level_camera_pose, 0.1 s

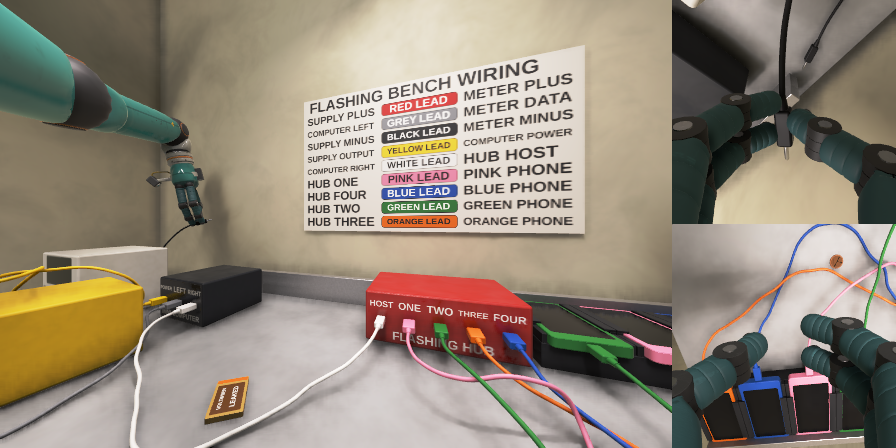R 361 -25 78, 0 100 0, -92 0 40, 21, tips 0 -19 146, 12 19 147, -12 19 147. L -378 -13 611, 22 97 11, -30 -4 95, 4, tips 0 11 144, 12 -10 146, -12 -10 147. Base. Head 36 0. Camera 188, 0 0 100, 100 0 0
R590494269500600500408500540021t500500500i500500500m500500500 L405497403522597511470496595004t500500500i500500500m500500500 B500500500 E500500

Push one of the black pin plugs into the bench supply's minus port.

L405491402526595517456496590000t500485493i500512495m500514494 E499500
